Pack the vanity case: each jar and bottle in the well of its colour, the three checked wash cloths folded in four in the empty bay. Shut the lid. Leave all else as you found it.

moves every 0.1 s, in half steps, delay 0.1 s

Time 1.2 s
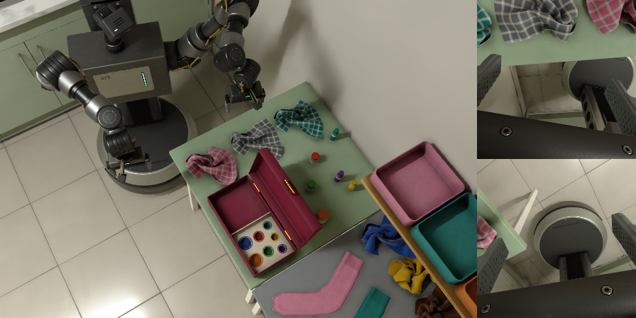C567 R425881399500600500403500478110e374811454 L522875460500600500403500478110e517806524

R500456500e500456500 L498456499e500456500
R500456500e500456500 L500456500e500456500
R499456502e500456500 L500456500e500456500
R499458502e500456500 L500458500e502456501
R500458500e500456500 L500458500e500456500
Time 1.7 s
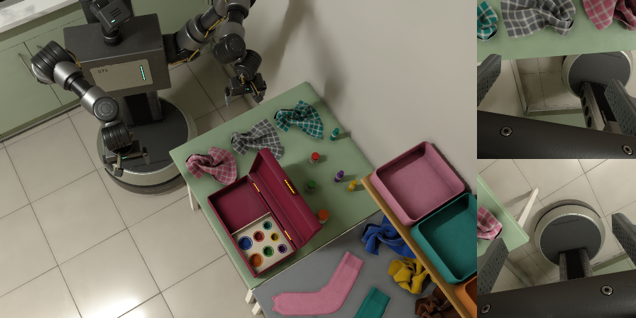C567 R425868399500600500403500478110e374799455 L522861460500600500403500478110e516795524

R500458500e500456500 L500458500e502456501
R500454500e500456500 L500454500e500456500
R500456500e500458500 L499456502e500458500
R500458500e500458500 L499458502e500458500
R500460500e500458500 L500460500e502458501
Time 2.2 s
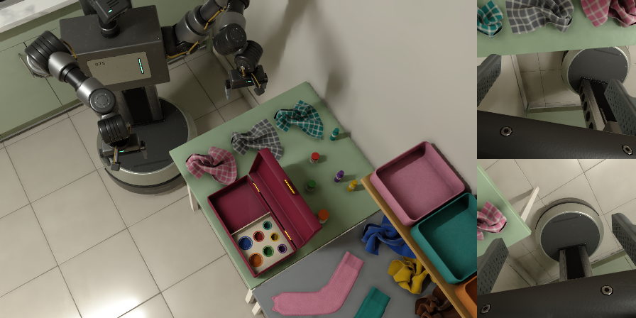C567 R425856399500600500403500478110e374788455 L522850460500600500403500478110e516784524

R498454499e500456500 L500454500e500456500
R498456499e500456500 L500454500e500456500
R499458502e498456499 L500456500e500456500
R499456502e500458500 L500458500e500456500
R500456500e500456500 L500458500e500456500
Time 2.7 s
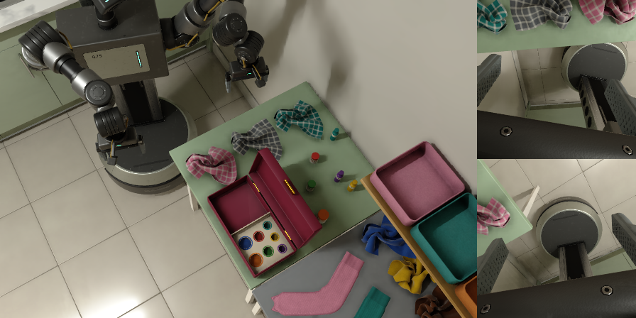C567 R424845399500600500403500478110e374777454 L522839460500600500403500478110e516772524

R500456500e500456500 L500456500e500456500
R500458500e500458500 L500458500e503458499
R500456500e500458500 L497456501e500458500
R500456500e500458500 L497456501e500458500
R500456500e500458500 L500456500e500456500
